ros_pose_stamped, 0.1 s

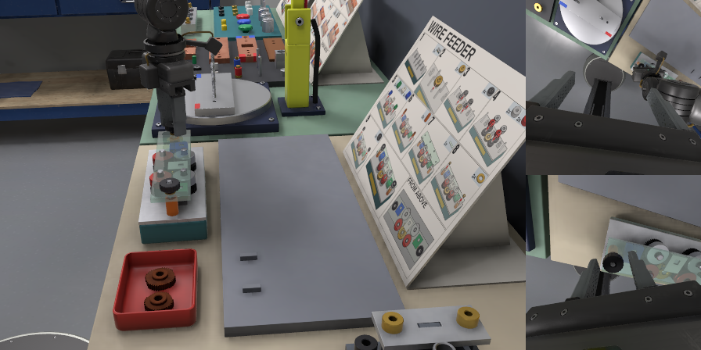R 405 -157 101, 0 0 -100, 18 -98 0, 45. L 457 -10 447, 0 0 -100, 0 -100 0, 110. Camera 196 -1110 504, 33 82 -47, 93 -38 -2
right_pose: {position: {x: 0.4052, y: -0.1574, z: 0.1011}, orientation: {x: 0.996, y: 0.093, z: 0.002, w: 0.001}}
right_gripper: {position: 0.0446}
left_pose: {position: {x: 0.4571, y: -0.0100, z: 0.4470}, orientation: {x: -1.000, y: 0.000, z: 0.000, w: 0.000}}
left_gripper: {position: 0.1100}

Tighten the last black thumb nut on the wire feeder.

right_pose: {position: {x: 0.4059, y: -0.1568, z: 0.1009}, orientation: {x: 0.972, y: 0.235, z: 0.002, w: 0.001}}
left_pose: {position: {x: 0.4572, y: -0.0098, z: 0.4470}, orientation: {x: -1.000, y: 0.000, z: 0.000, w: 0.000}}
